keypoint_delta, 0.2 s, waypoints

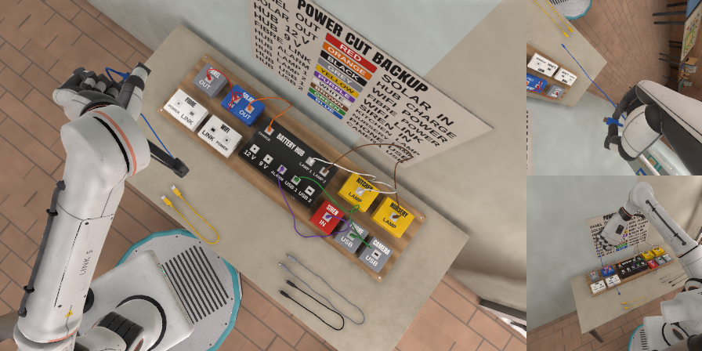R -247 643 285, 13 48 87, -79 58 -20, 2, tips 25 50 154, 26 82 157, 9 64 89, -14 61 79, -31 59 72. Base. Camera 1277, 0 99 15, 100 0 0

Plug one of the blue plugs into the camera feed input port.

R500500500496503499503497501t501504498i501496498m500500500r500500499l501500500
